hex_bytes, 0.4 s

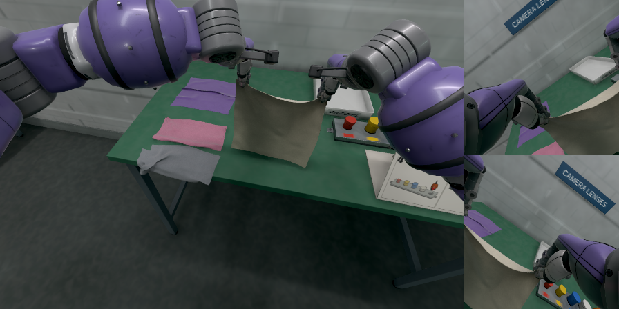R 223 296 432, 5 97 25, 20 -26 94, 0, tips 17 42 124, 25 48 125, 6 46 125, -11 43 56. L 27 280 475, 6 97 25, -20 26 -94, 0, tips 16 -41 125, 24 -47 125, 6 -48 126, -10 -43 56. Base. Head 12 50. Camera 541, 0 77 64, 100 0 0

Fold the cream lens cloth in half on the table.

800800800800800800FE8800800800800800800800800800800800800800800800800800800FF5800800800800800800800800800800800800800800800800800
